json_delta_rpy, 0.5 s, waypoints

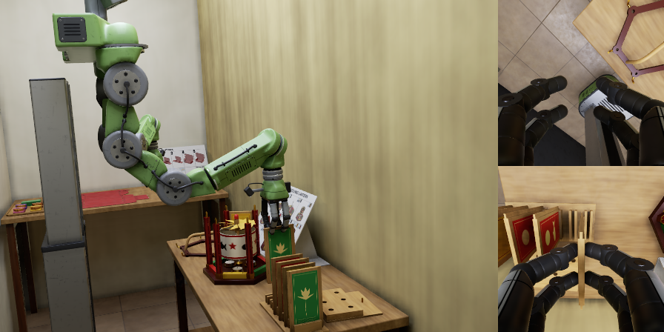R 481 -206 245, 1 0 -100, -4 100 0, 1, tips 18 -8 147, 18 10 146, -18 9 146, -18 -9 146. L 223 591 288, -1 0 -100, 71 -71 0, 30, tips 18 23 147, 18 -23 147, -18 -23 147, -18 23 147. Base. Camera -19 -1558 642, 30 94 -14, 95 -31 -6

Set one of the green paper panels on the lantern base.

{"right": {"position": {"x": 24.5, "y": 141.0, "z": 123.8}, "rotation": {"roll": 0.1, "pitch": -2.5, "yaw": 13.9}, "grip": 0.00, "thumb": {"thumb_x": 0.0, "thumb_y": 14.1, "thumb_z": -6.8}, "index": {"index_x": 0.0, "index_y": -19.8, "index_z": -9.6}, "middle": {"middle_x": 0.0, "middle_y": -20.5, "middle_z": -10.5}, "ring": {"ring_x": 0.0, "ring_y": 18.2, "ring_z": -9.3}}, "left": {"position": {"x": 0.0, "y": 0.7, "z": -0.4}, "rotation": {"roll": 0.0, "pitch": -0.1, "yaw": 0.0}, "thumb": {"thumb_x": 0.0, "thumb_y": -0.1, "thumb_z": 0.2}, "index": {"index_x": 0.0, "index_y": -0.4, "index_z": -0.3}, "middle": {"middle_x": 0.0, "middle_y": -0.4, "middle_z": -0.3}, "ring": {"ring_x": 0.0, "ring_y": 0.4, "ring_z": -0.3}}, "base": {"forward": 0.0, "left": -0.1, "turn_left": 0.0}}
